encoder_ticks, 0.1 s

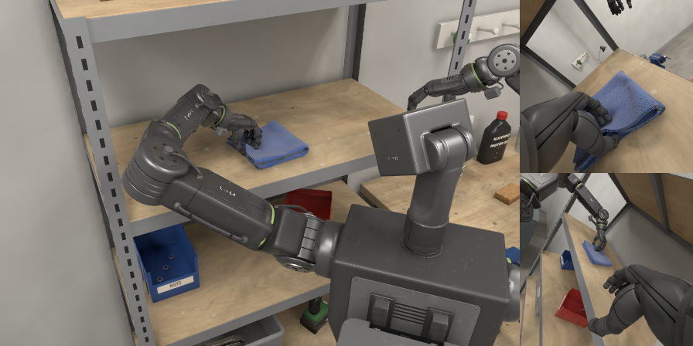R joints 112 28 -72 86 127 -72 -20, 450 25 1503, 1 21 -98, 4 98 21, 53, tips 12 6 104, 17 72 105, 3 72 105, -10 72 102, -23 74 92. L joints 35 130 -36 108 -19 53 122, 369 433 1391, 15 -11 -98, -80 57 -19, 24, tips 13 -22 103, 18 -57 105, 4 -60 105, -10 -55 103, -23 -55 92. Torso joints 930. Camera -602 44 2010, 78 29 -55, 34 -94 -1
3326,2361,1232,3024,3488,1228,1825,53,12,6,104,17,72,105,3,72,105,-10,72,102,-23,74,92,2441,3532,1635,3278,1837,2655,3434,24,13,-22,103,18,-57,105,4,-60,105,-10,-55,103,-23,-55,92,930

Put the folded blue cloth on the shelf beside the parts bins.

3325,2360,1232,3022,3488,1227,1824,53,12,6,104,17,72,105,3,72,105,-10,72,102,-23,74,92,2368,3558,1690,3257,1817,2692,3460,31,13,-17,104,18,-61,106,4,-63,106,-10,-60,103,-23,-61,92,930
